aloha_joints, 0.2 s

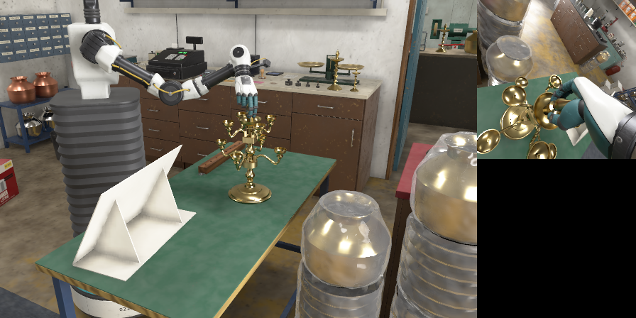R joints 53 13 64 -30 -108 69, 563 -444 339, 0 1 -100, -1 -100 -1, 22, tips 15 27 124, 24 64 126, 6 65 125, -10 43 56, -22 42 51. Torso joints 395. Base. Camera 199 -1879 740, 20 91 -37, 98 -22 -1
[0.926, 0.228, 1.112, -0.517, -1.878, 1.204, 0.23, 0.015, 0.027, 0.124, 0.024, 0.064, 0.126, 0.006, 0.065, 0.125, -0.010, 0.043, 0.056, -0.022, 0.042, 0.051, 0.395, 0.000, 0.000, 0.000]

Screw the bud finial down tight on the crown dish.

[1.028, 0.207, 0.903, -0.577, -1.942, 1.464, 0.07, 0.016, 0.036, 0.122, 0.023, 0.059, 0.125, 0.007, 0.062, 0.124, -0.011, 0.042, 0.056, -0.021, 0.041, 0.051, 0.395, 0.000, 0.000, 0.000]
